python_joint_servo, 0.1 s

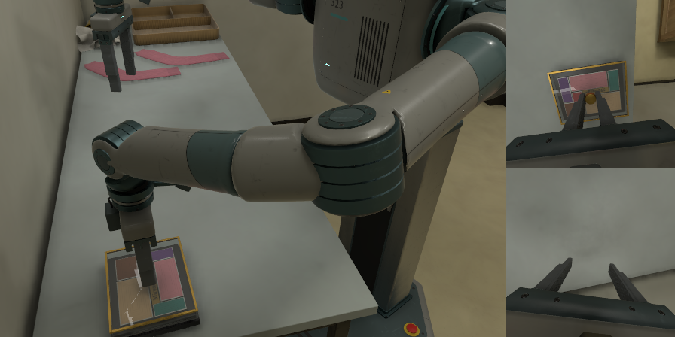R joints 77 80 -66 122 -86 100 -92, 446 -456 1014, -1 1 -100, 71 70 0, 90. L joints 89 14 -104 84 -91 75 -130, 640 14 859, 1 0 -100, 35 94 0, 25. Torso joints 708. Base. Camera 820 553 1465, -50 -64 -58, -79 61 0
right.servo_j([1.344, 1.389, -1.156, 2.136, -1.498, 1.753, -1.608])
right.gripper.move(0.090)
left.servo_j([1.545, 0.244, -1.815, 1.468, -1.580, 1.314, -2.265])
left.gripper.move(0.025)
torso.move(0.708)
base.move(0.000, 0.000, 0.000)

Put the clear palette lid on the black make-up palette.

left.servo_j([1.542, 0.243, -1.816, 1.467, -1.582, 1.314, -2.268])
left.gripper.move(0.000)
